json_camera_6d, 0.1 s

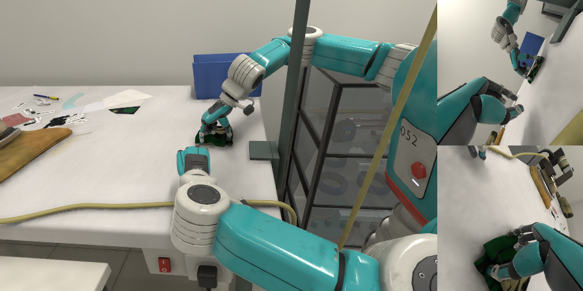R -8 -14 534, 8 85 53, -99 13 -7, 35, tips 10 0 82, 11 61 83, 4 29 49, -7 27 43, -14 26 40. L -41 40 408, -23 26 94, -4 96 -27, 3, tips 10 -22 82, 10 -40 83, 4 -29 49, -6 -27 44, -14 -26 39. Camera 1058, -3 -85 -52
{"right": {"position": [-0.008, -0.014, 0.534], "rotation": [0.127, 0.517, -0.847, -0.989, 0.132, -0.067], "gripper": 0.035, "thumb": [0.010, 0.000, 0.082], "index": [0.011, 0.061, 0.083], "middle": [0.004, 0.029, 0.049], "ring": [-0.007, 0.027, 0.043], "little": [-0.014, 0.026, 0.040]}, "left": {"position": [-0.041, 0.040, 0.408], "rotation": [0.972, 0.100, 0.212, -0.039, 0.961, -0.275], "gripper": 0.003, "thumb": [0.010, -0.022, 0.082], "index": [0.010, -0.040, 0.083], "middle": [0.004, -0.029, 0.049], "ring": [-0.006, -0.027, 0.044], "little": [-0.014, -0.026, 0.039]}}

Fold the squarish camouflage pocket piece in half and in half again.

{"right": {"position": [-0.007, -0.011, 0.535], "rotation": [0.061, 0.522, -0.851, -0.995, 0.099, -0.010], "gripper": 0.033, "thumb": [0.011, -0.001, 0.082], "index": [0.009, 0.058, 0.083], "middle": [0.004, 0.029, 0.050], "ring": [-0.007, 0.027, 0.043], "little": [-0.014, 0.025, 0.039]}, "left": {"position": [-0.041, 0.040, 0.408], "rotation": [0.972, 0.100, 0.212, -0.039, 0.961, -0.276], "gripper": 0.003, "thumb": [0.010, -0.022, 0.082], "index": [0.010, -0.040, 0.083], "middle": [0.004, -0.029, 0.049], "ring": [-0.006, -0.027, 0.044], "little": [-0.013, -0.025, 0.039]}}
